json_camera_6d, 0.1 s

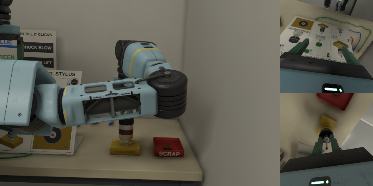R -46 65 994, -4 98 17, 60 16 -79, 26. L -447 -98 942, -4 98 18, -100 -4 0, 110. Base. Camera 1289, 4 -98 -18
{"right": {"position": [-0.046, 0.065, 0.994], "rotation": [0.800, -0.075, 0.595, 0.598, 0.160, -0.785], "gripper": 0.026}, "left": {"position": [-0.447, -0.098, 0.942], "rotation": [-0.004, 0.184, -0.983, -0.999, -0.036, -0.003], "gripper": 0.110}, "base": [0.000, 0.000, 0.000]}

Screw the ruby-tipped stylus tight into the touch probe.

{"right": {"position": [-0.046, 0.065, 0.994], "rotation": [0.430, -0.144, 0.891, 0.902, 0.109, -0.418], "gripper": 0.026}, "left": {"position": [-0.447, -0.098, 0.942], "rotation": [-0.004, 0.184, -0.983, -0.999, -0.036, -0.003], "gripper": 0.110}, "base": [0.000, 0.000, 0.000]}
